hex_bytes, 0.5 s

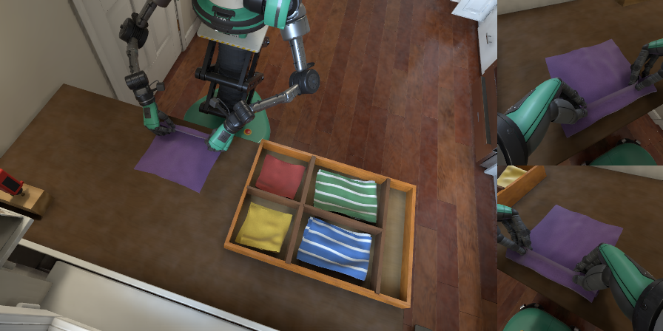R -233 1001 691, 55 82 15, -18 29 -94, 0, tips 15 37 125, 21 52 126, 4 49 126, -12 55 121, -27 49 109. L -84 1001 643, -38 82 44, 39 -28 87, 0, tips 15 -38 126, 22 -53 126, 4 -51 127, -13 -46 121, -28 -49 109. Base. Camera 1764, 6 88 47, 100 -7 0

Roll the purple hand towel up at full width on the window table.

7FA82980280E807804FFF7FF7C98137FF8418127F78408167F98438077EB83B8147F67DC8037F87FA7FCFF77F883F8078017C880E7FF7CD8117F97C580D7ED7D280D800800800
